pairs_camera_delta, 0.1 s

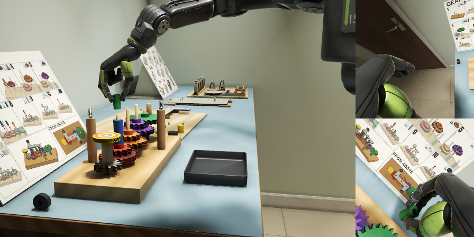R -161 -58 975, 1 98 20, -100 2 -5, 12, tips 15 32 124, 25 59 126, 6 59 125, -10 41 57, -22 41 51. L 32 -280 543, 0 98 20, 93 -8 35, 96, tips 15 12 123, 21 -106 124, 4 -106 125, -13 -107 122, -28 -104 102. Base. Camera 1108, 0 -98 -20

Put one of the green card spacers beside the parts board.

R: position x=-13 y=+18 z=+49 rotation rx=+0.0 ry=-0.6 rz=+0.4 grip=-12 thumb thumb_x=+2 thumb_y=+12 thumb_z=-4 index index_x=-2 index_y=-8 index_z=-2 middle middle_x=+0 middle_y=-6 middle_z=-2 ring ring_x=+0 ring_y=+0 ring_z=+0 little little_x=+0 little_y=+0 little_z=+0 | base forward=+0 left=+0 turn_left=+0.0
